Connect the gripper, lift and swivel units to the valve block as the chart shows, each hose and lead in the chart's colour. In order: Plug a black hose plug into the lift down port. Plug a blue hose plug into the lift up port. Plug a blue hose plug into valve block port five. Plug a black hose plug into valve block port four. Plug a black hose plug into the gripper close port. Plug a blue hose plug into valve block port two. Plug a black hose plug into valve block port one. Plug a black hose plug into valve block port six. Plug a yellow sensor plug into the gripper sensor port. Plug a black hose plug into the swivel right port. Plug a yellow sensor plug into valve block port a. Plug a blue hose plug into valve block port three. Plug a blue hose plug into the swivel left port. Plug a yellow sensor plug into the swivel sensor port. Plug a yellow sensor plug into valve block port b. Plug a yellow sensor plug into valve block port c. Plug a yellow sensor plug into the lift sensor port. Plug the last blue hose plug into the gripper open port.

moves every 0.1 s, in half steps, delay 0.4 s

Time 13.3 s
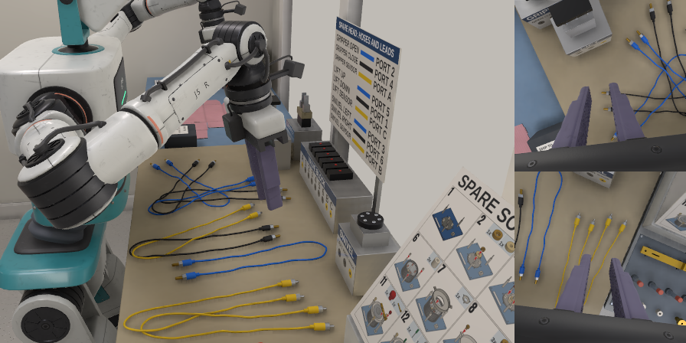C526 R505602434518598508540500409027e447565377 L477602606520598499491500400027e400558640

E500501
E497509
E495520
E494523
hold
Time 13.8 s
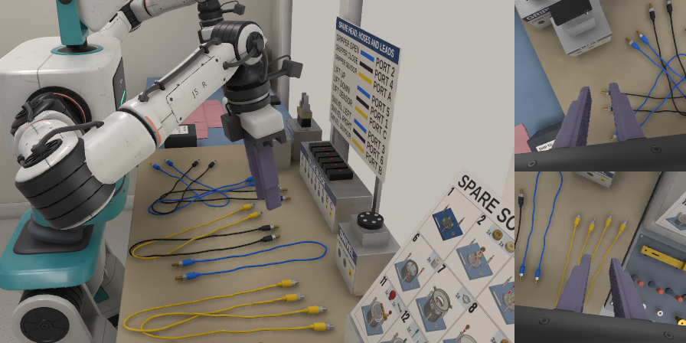C526 R505602434519598508540500408027e447565377 L477602606520598499491500400027e400558640

hold
hold
hold
hold
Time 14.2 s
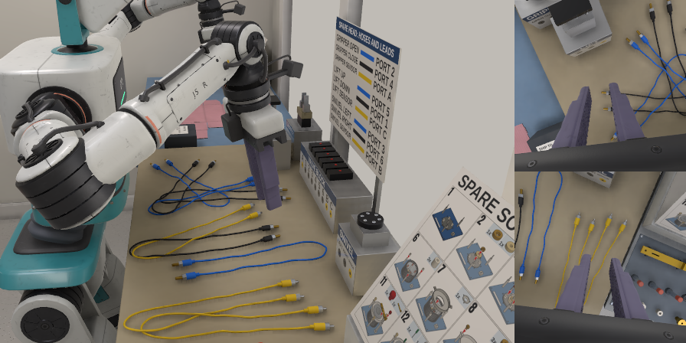C526 R505602434518598508540500408027e447565377 L477602606520598499491500400027e400558640

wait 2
L513502492500508500529
L527502484502516502500
L542504477501524504500
L553506472501530504500
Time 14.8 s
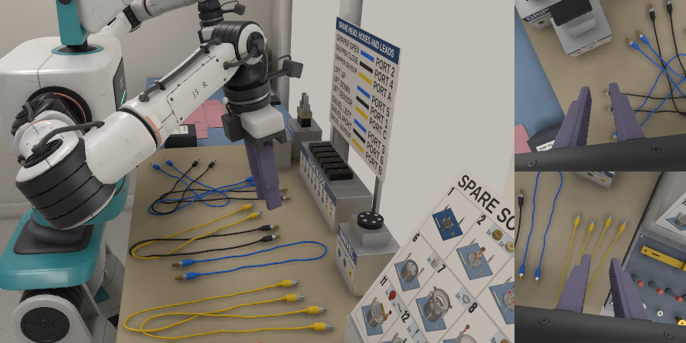C526 R505602434518598508540500408027e447565377 L477602606520598499491500400027e400558640

L558506469503534505500
L558504467504536503500
L558504467502534502500
L560506469501534504500e562478466
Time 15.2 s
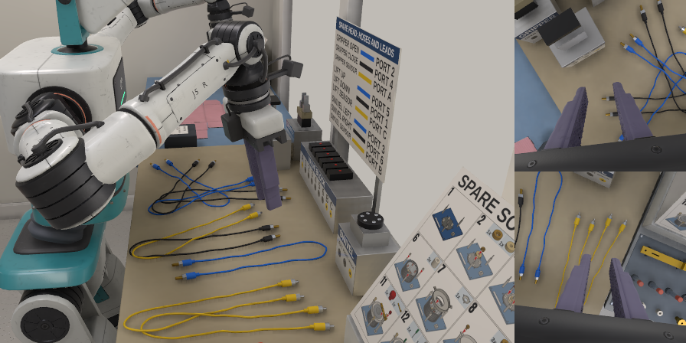C526 R505602434519598508540500408027e447565377 L485603601516599496474501403056e409553637

L560506469503536505500
L558506469504534503500
L553510476502534502500
L545512485502534502500
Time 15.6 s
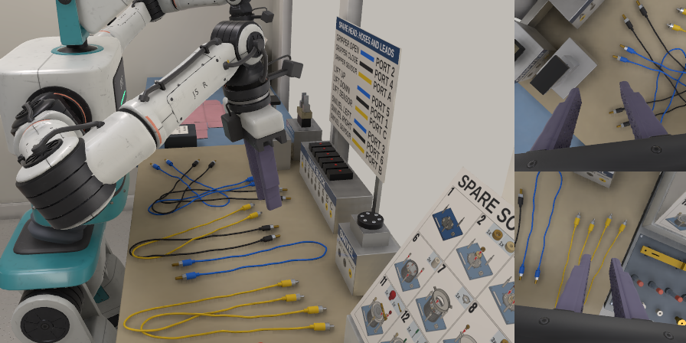C526 R505602434519598508540500408027e447565377 L497604595512599495453501412056e420549633

L537516498504534503500
L529522511504534503500
L516528525504536503500
L506532537506536501500e504512503
